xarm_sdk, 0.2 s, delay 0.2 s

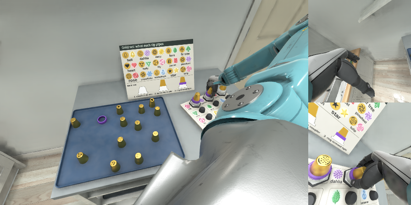R 214 -717 883, 0 0 -100, 61 -79 0, 38, tips 15 19 124, 22 73 125, 4 72 126. L 520 226 1427, 0 0 -100, -100 0 0, 96, tips 15 12 123, 21 -106 124, 4 -106 125. Base. Head -52 46. Camera 104 -63 1405, 43 -55 -72, -79 -62 0
right.set_servo_cartesian([214.1, -717.3, 883.0, 179.8, 0.1, 37.6])
right.set_gripper_position(339)
right.move_thumb(15.0, 18.8, 124.2)
right.move_index(21.6, 72.5, 125.5)
right.move_middle(3.8, 71.7, 125.6)
left.set_servo_cartesian([520.3, 225.9, 1426.6, 179.8, 0.1, -90.0])
left.set_gripper_position(850)
left.move_thumb(15.2, 12.0, 123.1)
left.move_index(21.2, -105.7, 124.2)
left.move_middle(4.1, -106.2, 125.3)
base.move(0.0, 0.0, 0.0)
head.move(-52.0, 46.0)

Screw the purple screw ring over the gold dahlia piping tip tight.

right.set_servo_cartesian([214.4, -717.2, 881.9, 179.8, 0.1, 19.9])
right.set_gripper_position(208)
right.move_thumb(16.2, 34.0, 121.2)
right.move_index(20.9, 62.0, 123.5)
right.move_middle(4.6, 65.2, 124.2)
left.set_servo_cartesian([520.5, 225.8, 1426.4, 179.8, 0.0, -90.0])
